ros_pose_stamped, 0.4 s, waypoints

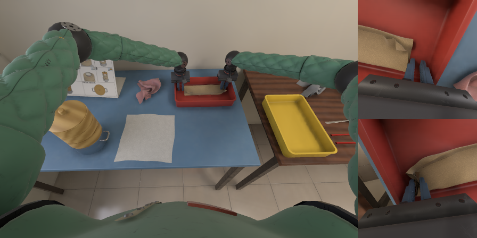R 892 -288 19, 0 4 -100, -4 100 4, 14. L 880 -12 20, 0 -3 -100, -4 100 -3, 14. Base. Head 0 55. Camera 140 -3 752, 56 0 -83, 0 -100 0
right_pose: {position: {x: 0.8922, y: -0.2877, z: 0.0188}, orientation: {x: 0.019, y: -1.000, z: -0.021, w: 0.000}}
right_gripper: {position: 0.0137}
left_pose: {position: {x: 0.8799, y: -0.0123, z: 0.0200}, orientation: {x: -0.021, y: 1.000, z: -0.016, w: 0.001}}
left_gripper: {position: 0.0144}
base: {forward: 0.0000, left: 0.0000, turn_left: 0.000}
head: {pan: 0.002, tilt: 0.959}

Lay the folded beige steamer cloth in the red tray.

right_pose: {position: {x: 0.8921, y: -0.2882, z: 0.0279}, orientation: {x: 0.019, y: -1.000, z: -0.020, w: 0.000}}
right_gripper: {position: 0.0134}
left_pose: {position: {x: 0.8804, y: -0.0117, z: 0.0318}, orientation: {x: -0.021, y: 1.000, z: -0.016, w: 0.002}}
